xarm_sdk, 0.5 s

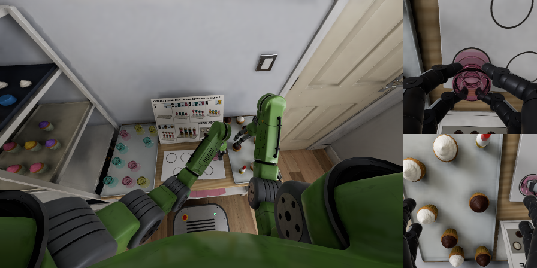R 432 -294 190, 0 0 -100, 0 100 0, 126, tips 18 -74 147, 18 74 147, -18 74 147, -18 -74 147. L 439 -125 65, 7 -2 -100, 0 100 -2, 21, tips 19 21 145, 18 -16 146, -18 -10 147, -18 17 146. Base. Camera 103 -8 795, 54 -5 -84, -9 -100 0
right.set_servo_cartesian([431.9, -294.1, 190.2, 179.9, -0.1, 180.0])
right.set_gripper_position(850)
right.move_thumb(18.4, -73.8, 146.7)
right.move_index(18.4, 73.6, 146.7)
right.move_middle(-18.4, 73.6, 146.7)
right.move_ring(-18.4, -73.6, 146.7)
left.set_servo_cartesian([438.9, -124.9, 65.0, -178.9, 4.1, 179.8])
left.set_gripper_position(144)
left.move_thumb(19.2, 21.1, 145.5)
left.move_index(18.4, -16.2, 145.8)
left.move_middle(-18.4, -10.4, 147.4)
left.move_ring(-18.4, 17.1, 146.3)
base.move(0.0, 0.0, 0.0)

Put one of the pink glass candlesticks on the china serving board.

right.set_servo_cartesian([432.0, -294.2, 190.1, 179.9, -0.1, 180.0])
left.set_servo_cartesian([439.0, -125.1, 65.3, -179.0, 4.2, 179.8])
left.set_gripper_position(280)
left.move_thumb(18.3, 34.9, 146.6)
left.move_index(18.4, -30.2, 146.0)
left.move_middle(-18.4, -27.5, 146.7)
left.move_ring(-18.4, 31.1, 146.5)
base.move(0.0, 0.1, 0.0)
